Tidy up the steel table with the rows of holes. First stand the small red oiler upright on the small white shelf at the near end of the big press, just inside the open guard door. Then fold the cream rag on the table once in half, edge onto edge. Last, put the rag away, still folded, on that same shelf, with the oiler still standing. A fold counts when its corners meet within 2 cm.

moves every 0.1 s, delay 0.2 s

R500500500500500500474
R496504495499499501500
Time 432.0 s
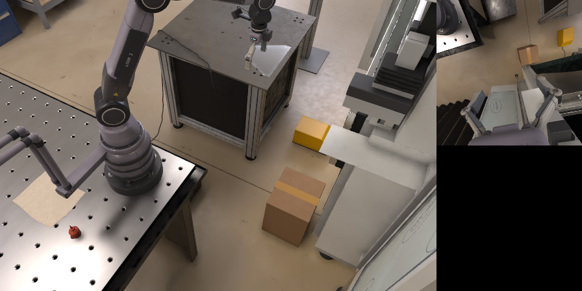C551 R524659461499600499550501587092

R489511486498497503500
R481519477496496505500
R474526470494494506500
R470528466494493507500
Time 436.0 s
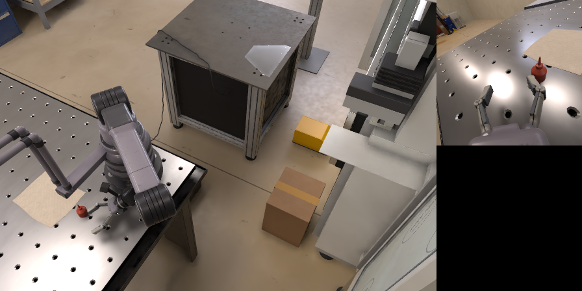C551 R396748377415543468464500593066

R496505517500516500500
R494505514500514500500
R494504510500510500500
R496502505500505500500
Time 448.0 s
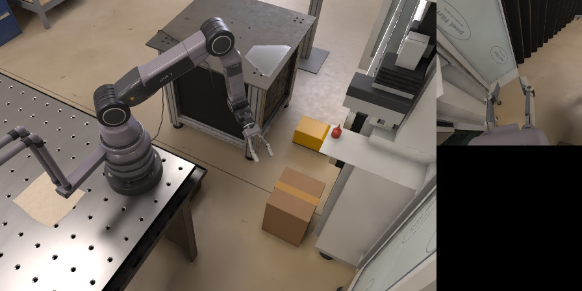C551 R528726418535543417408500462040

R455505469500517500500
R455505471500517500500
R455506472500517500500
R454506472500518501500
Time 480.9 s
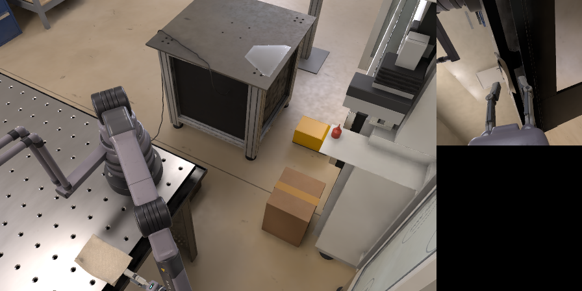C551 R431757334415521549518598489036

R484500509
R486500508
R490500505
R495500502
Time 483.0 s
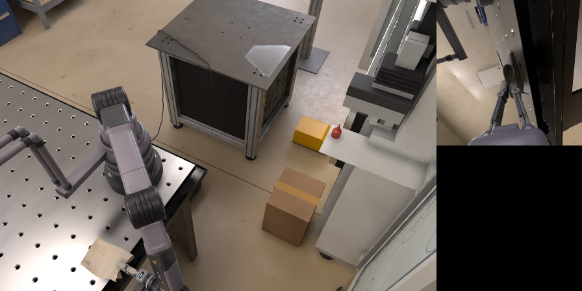C551 R427740338415521548519598489002

R518457498502491500500
R522465499502484499500
R524471501502482499500
R525474503503482500500
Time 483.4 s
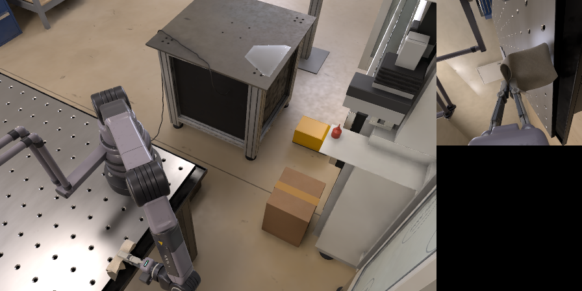C551 R434721338410521537520598494002

R527477506503481500500
R528479508503481500500
R529481511503481500500
R529484513503482500500
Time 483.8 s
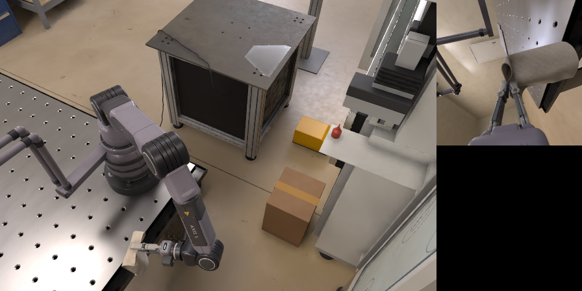C551 R446711340403520511521598504002

R528486514503482500500
R527488515503481501500
R528490517503481501500
R528490518503482501500
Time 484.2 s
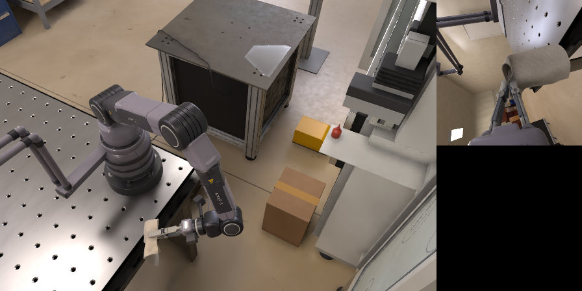C551 R458705346403520484518597514002

R527491519503482501500
R526492520503481501500
R525492520502481501500
R525493520502482501500
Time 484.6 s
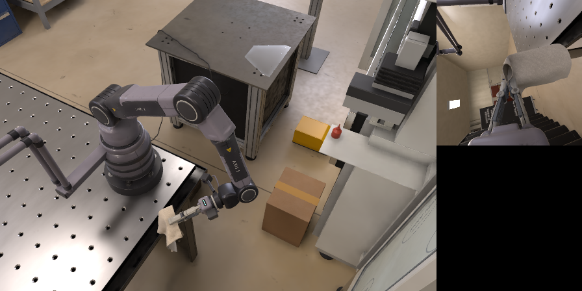C551 R470701354411520458511597523002

R524494521502482502500
R524495522502481502500
R524495522502481502500
R523495522502482502500
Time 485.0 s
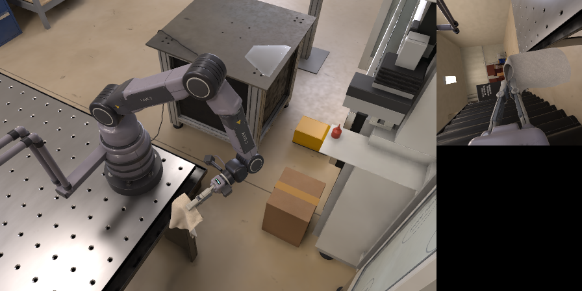C551 R481698364427520435502596527002

R522496523502481502500
R522496524502481502500
R522496524501481502500
R521496524501482503500
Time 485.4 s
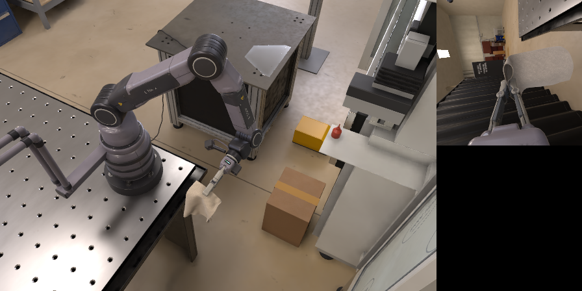C551 R491696374447520417491595529002

R521496524501482503500
R521496525501481502500
R520497525501481502500
R520497525500481503500
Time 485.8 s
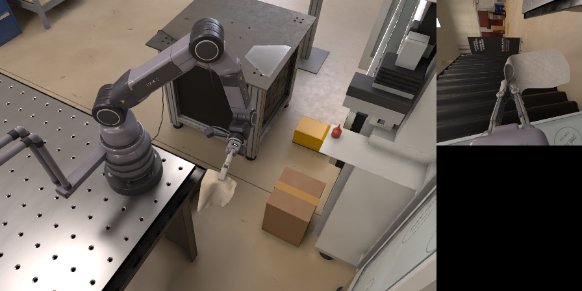C551 R501694384472520406479594526002

R521497526500481503500
R521498527500481503500
R520498527500482503500
R520498527499482503500
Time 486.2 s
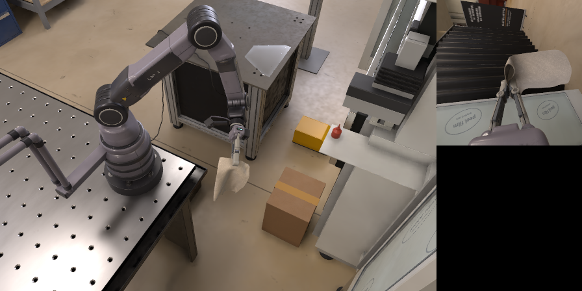C551 R510693396499519402468593519002

R520498528499481503500
R520498528499481503500
R521498528499481502500
R521498529499481502500
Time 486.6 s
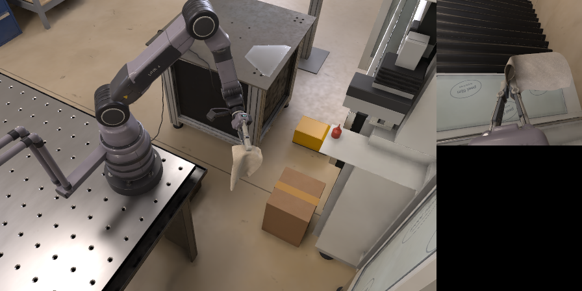C551 R519692408526519405460592507002

R521498530499481503500
R522498530499481503500
R523499531499481502500
R524499531498481502500
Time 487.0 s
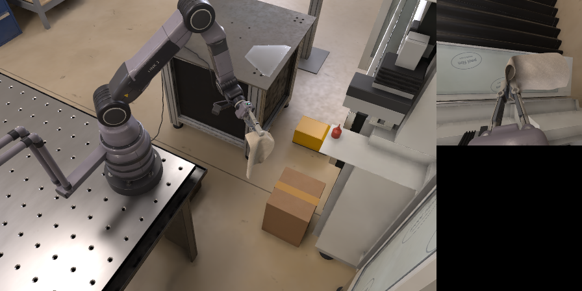C551 R528691421551519416457590494002

R526500531498481502500
R527500530498481502500
R530499530498481502500
R533499528497481502500
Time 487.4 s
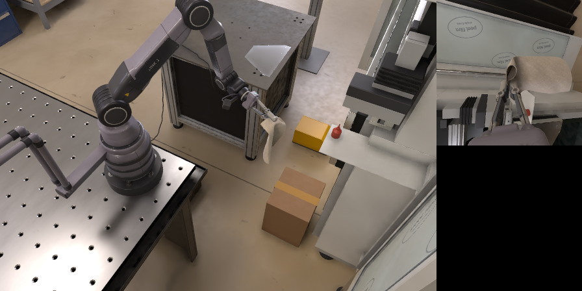C551 R540691435572519433458588479002

R538500523497481501500
R541500518497482501500
R535499511496486501500
R526499503497490500500
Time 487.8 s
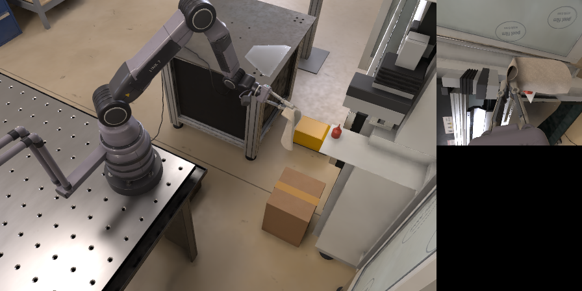C551 R556691446587518455463586464002

R514500499
R505500499499498500500
hold
R500500500500500500500
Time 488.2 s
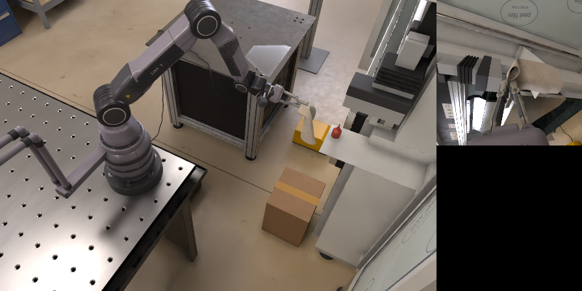C551 R563691447591517463467585458002

hold
hold
hold
hold
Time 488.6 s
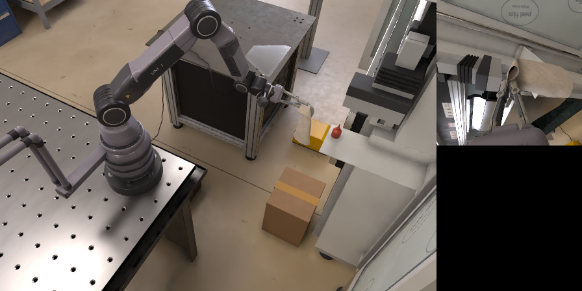C551 R563691447591517463467585458002

hold
hold
hold
hold
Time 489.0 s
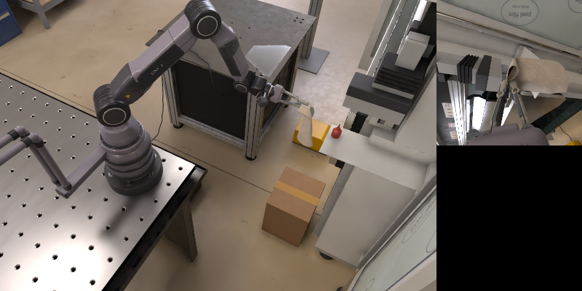C551 R563691447591517463467585458002

hold
hold
hold
hold
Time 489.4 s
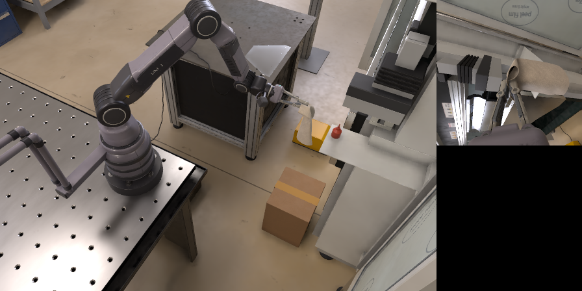C551 R563691447591517463467585458002

hold
hold
hold
hold
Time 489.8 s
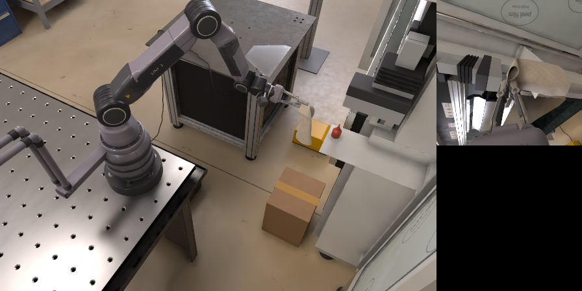C551 R563691447591517463467585458002

hold
hold
hold
hold
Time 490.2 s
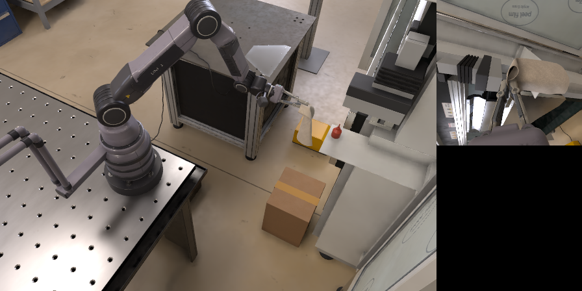C551 R563691447591517463467585458002

hold
hold
hold
hold
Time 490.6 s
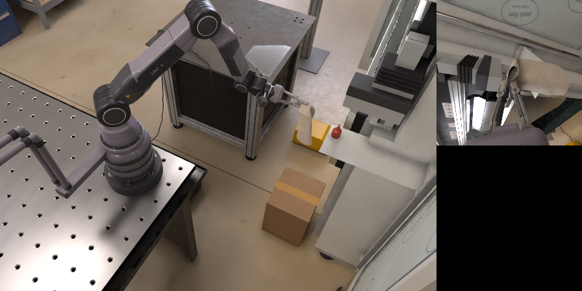C551 R563691447591517463467585458002

hold
hold
hold
hold
